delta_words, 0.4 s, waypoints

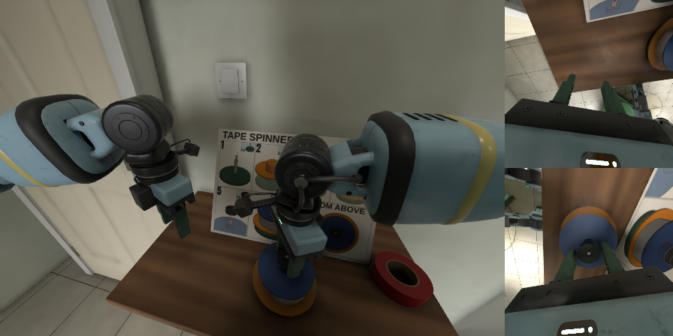R 69 318 201, 0 100 0, -23 0 97, 46. L -158 272 244, 0 100 0, 80 0 -60, 49. Base. Head 13 30. Camera 415, 0 50 87, 100 0 0

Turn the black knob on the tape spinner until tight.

R right 1 away 1 ccw 49 close 1 L right 0 tipaway 0 B500500500
